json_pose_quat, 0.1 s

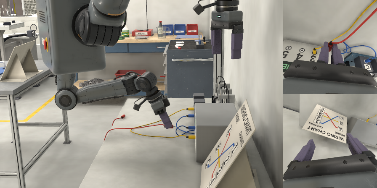R 389 -366 453, 0 0 -100, 0 100 0, 94. L 401 73 83, 38 -16 -91, 40 91 1, 14. Base. Camera -266 -1352 643, 35 90 -26, 93 -37 -3
{"right": {"position": [0.389, -0.366, 0.453], "rotation": [0.000, 0.000, -1.000, 0.000], "gripper": 0.094}, "left": {"position": [0.401, 0.073, 0.083], "rotation": [0.207, 0.202, 0.956, -0.041], "gripper": 0.014}, "base": [0.000, 0.000, 0.000]}

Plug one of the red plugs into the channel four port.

{"right": {"position": [0.389, -0.367, 0.453]}, "left": {"position": [0.397, 0.047, 0.081], "rotation": [0.203, 0.214, 0.955, -0.044], "gripper": 0.000}}
